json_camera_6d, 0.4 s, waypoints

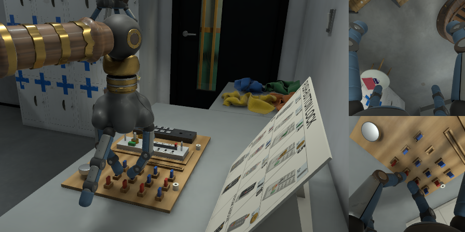R -109 116 651, -3 94 35, 95 14 -29, 10, tips 0 -15 179, 146 0 158, 0 15 179, -146 0 158. L -264 -355 1286, -3 94 35, -7 34 -94, 195, tips 0 110 179, 110 0 179, 0 -110 179, -110 0 179. Camera 402, 3 -94 -34
{"right": {"position": [-0.109, 0.116, 0.651], "rotation": [0.319, -0.321, 0.892, 0.947, 0.136, -0.290], "gripper": 0.010, "thumb": [0.000, -0.015, 0.179], "index": [0.146, 0.000, 0.158], "middle": [0.000, 0.015, 0.179], "ring": [-0.146, 0.000, 0.158]}, "left": {"position": [-0.264, -0.355, 1.286], "rotation": [0.997, 0.053, -0.053, -0.068, 0.343, -0.937], "gripper": 0.195, "thumb": [0.000, 0.110, 0.179], "index": [0.110, 0.000, 0.179], "middle": [0.000, -0.110, 0.179], "ring": [-0.110, 0.000, 0.179]}}

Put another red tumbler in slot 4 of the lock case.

{"right": {"position": [-0.111, 0.140, 0.659], "rotation": [0.317, -0.318, 0.894, 0.948, 0.136, -0.288], "gripper": 0.010, "thumb": [0.000, -0.014, 0.179], "index": [0.146, 0.000, 0.158], "middle": [0.000, 0.015, 0.179], "ring": [-0.145, 0.000, 0.158]}, "left": {"position": [-0.264, -0.355, 1.286], "rotation": [0.997, 0.053, -0.053, -0.068, 0.342, -0.937], "gripper": 0.195, "thumb": [0.000, 0.110, 0.179], "index": [0.110, 0.000, 0.179], "middle": [0.000, -0.110, 0.179], "ring": [-0.110, 0.000, 0.179]}}
